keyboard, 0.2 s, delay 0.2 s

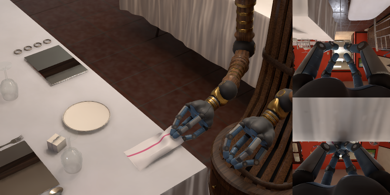R 110 1287 1429, -75 34 -56, 23 -66 -71, 1, tips 0 -12 179, 12 -3 179, -1 8 183, -12 1 182. L 289 1193 1193, -69 50 -53, 71 61 -35, 30, tips 0 25 179, 25 0 178, 0 -25 179, -25 0 178. Camera 2076, 0 61 79, 100 1 0

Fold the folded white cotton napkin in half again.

R> d2 r17 w1 i1 l1 x1
